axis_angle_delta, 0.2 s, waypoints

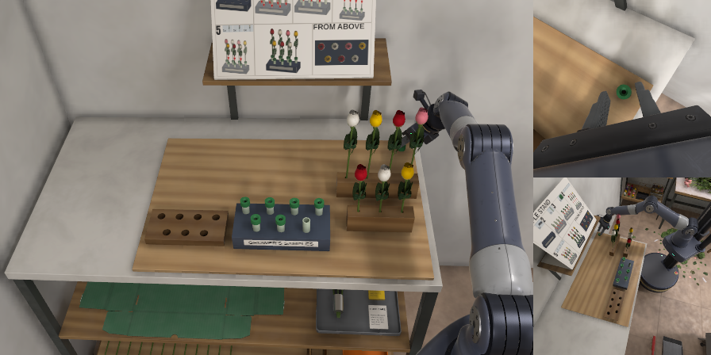R 645 -460 853, 54 2 -84, 4 -100 0, 42. Base. Camera -80 624 2014, 55 -42 -72, -65 -76 -5

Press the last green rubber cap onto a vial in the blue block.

position: 0.1 0.1 -0.1; rotation: 0.45 -0.89 0.06 0.4
base: 0.0 0.0 0.0
